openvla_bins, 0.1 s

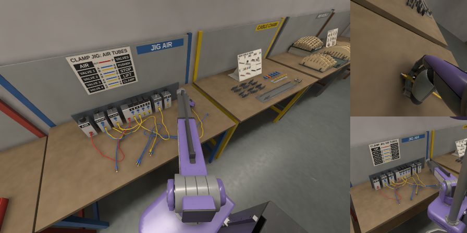R 136 -84 1229, -13 63 77, 99 4 14, 0, tips 18 36 104, 19 58 103, 7 32 73, -8 28 67, -17 30 58. Base. Camera 838, 0 -68 -73

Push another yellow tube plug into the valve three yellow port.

128 124 122 128 128 128 0 128 128 128 128 128 128 128 128 128 128 128 128 128 128 128 128 128 128
